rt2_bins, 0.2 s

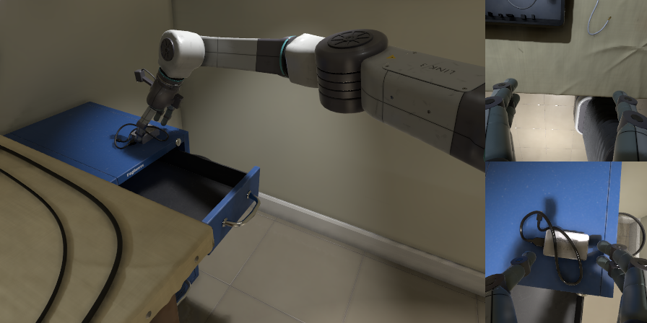R 931 -505 654, 46 6 -89, 18 -98 3, 85, tips 0 -52 146, 12 51 147, -12 51 146. L 567 362 822, 0 0 -100, 0 -100 0, 126, tips 0 75 145, 12 -74 147, -12 -74 147. Camera 366 40 1043, 39 -74 -55, -87 -49 3

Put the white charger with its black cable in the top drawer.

0 130 128 124 128 128 128 82 128 128 128 128 128 128 128 128 128 128 128 128 128 128 128 0 128 128 128 128 128 128 128 128 128
